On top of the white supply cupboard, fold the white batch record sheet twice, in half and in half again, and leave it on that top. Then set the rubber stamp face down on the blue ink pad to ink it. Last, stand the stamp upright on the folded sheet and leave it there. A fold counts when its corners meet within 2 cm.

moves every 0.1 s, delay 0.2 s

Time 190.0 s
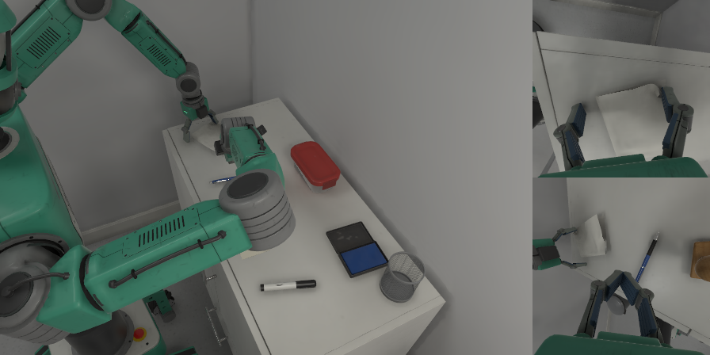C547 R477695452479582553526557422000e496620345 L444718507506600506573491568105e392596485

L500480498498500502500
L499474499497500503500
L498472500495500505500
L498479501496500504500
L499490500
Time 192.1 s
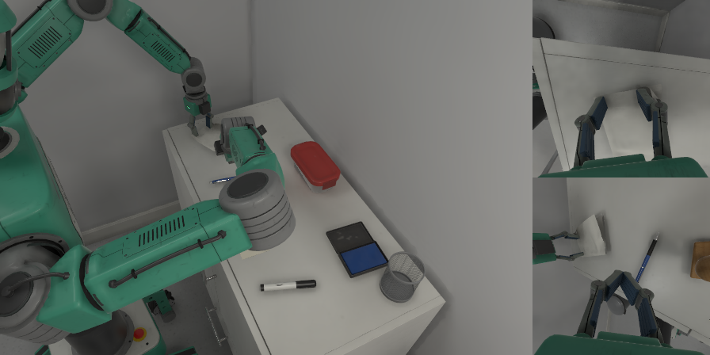C547 R477695452479582553526557422000e496620345 L444717509501600502573498569048e391599488

L501501501501500500511
L501501502
L501501502500500500506
L502501502
L502501502500500500505
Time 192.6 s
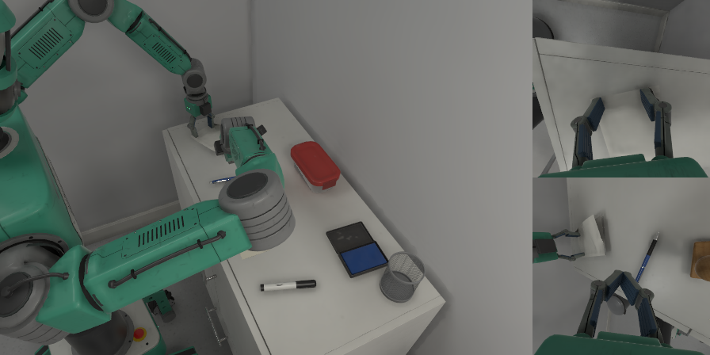C547 R477695452479582553526557422000e496620345 L445718510501600502573498569059e391600488

L502501502
L502501502501500500503
L502501502500500501500
L501501501498500501500
L500501501
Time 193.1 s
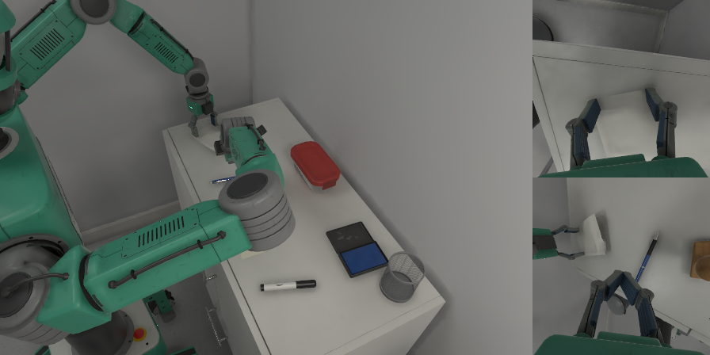C547 R477694451479582553526557422000e496620345 L446718511501600502573498569073e392602489

L500501500500500500500
hold
L499501500
hold
hold
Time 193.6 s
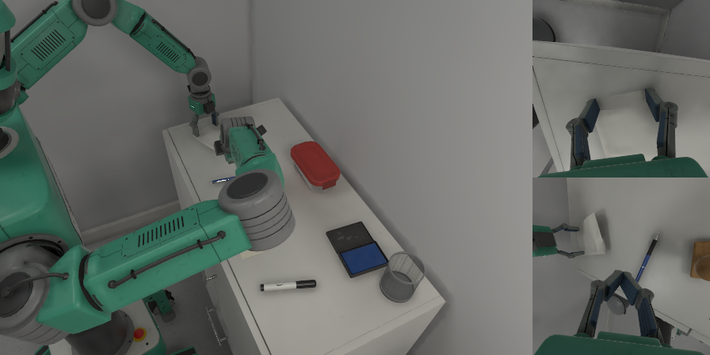C547 R477694451479582553526557422000e496620345 L447718512500600500573500568073e392603490

hold
hold
L499496499
L499489499500500500513
L499481499
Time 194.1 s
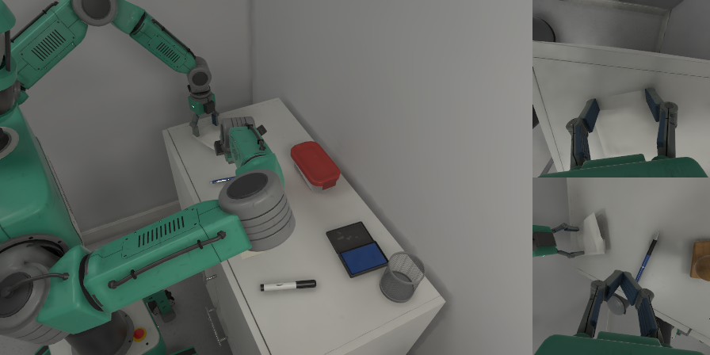C547 R477694451479582553526557422000e496620345 L447718512500600500573500568073e392603490

L499475498500500500528
L498472497
L497473498
L497483498
hold
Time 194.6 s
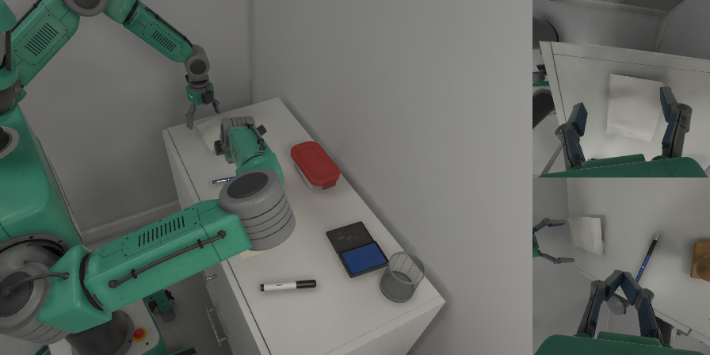C547 R477694452479582553526557422000e496620345 L447707512500600500573500569102e388597489

L500498499
hold
hold
hold
L510499510501506500460
L520500519501512500460
